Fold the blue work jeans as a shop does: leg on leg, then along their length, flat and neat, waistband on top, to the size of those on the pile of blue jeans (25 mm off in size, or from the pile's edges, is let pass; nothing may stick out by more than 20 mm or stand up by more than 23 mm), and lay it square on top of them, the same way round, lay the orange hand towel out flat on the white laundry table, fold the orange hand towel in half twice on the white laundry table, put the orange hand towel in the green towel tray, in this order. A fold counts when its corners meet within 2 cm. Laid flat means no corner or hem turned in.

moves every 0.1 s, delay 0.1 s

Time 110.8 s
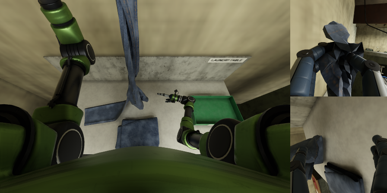C563 R540707354429562534562577489126t500425646i512574647m488574647e558650260 L480466352589465530532500405000t500508642i512490645m488492644e426570339 E500563

hold
hold
hold
hold
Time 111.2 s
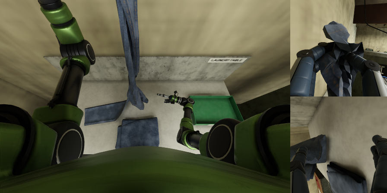C563 R539707353427558536559580491126t500425646i512574647m488574647e558650260 L480466352589465530532500405000t500508642i512490645m488492644e426570339 E500563

hold
hold
R500499498
hold
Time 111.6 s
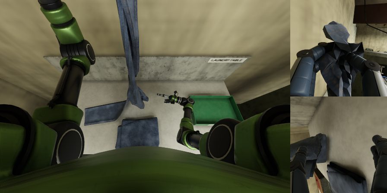C563 R539707353427558536559580491126t500425646i512574647m488574647e558650260 L480466352589465530532500405000t500508642i512490645m488492644e426570339 E500563

hold
hold
hold
hold
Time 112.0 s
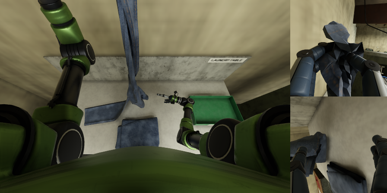C563 R539707352427558536559580491126t500425646i512574647m488574647e558651260 L480466352589465530532500405000t500508642i512490645m488492644e426570339 E500563

hold
hold
hold
hold
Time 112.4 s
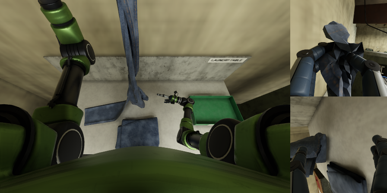C563 R539707352427558536559580491126t500425646i512574647m488574647e558651260 L480466352589465530532500405000t500508642i512490645m488492644e426570339 E500563

hold
hold
hold
hold
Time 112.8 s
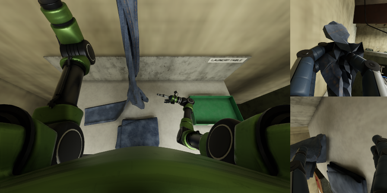C563 R539707352427558536559580491126t500425646i512574647m488574647e558651260 L480466352589465530532500405000t500508642i512490645m488492644e426570339 E500563

hold
hold
hold
hold
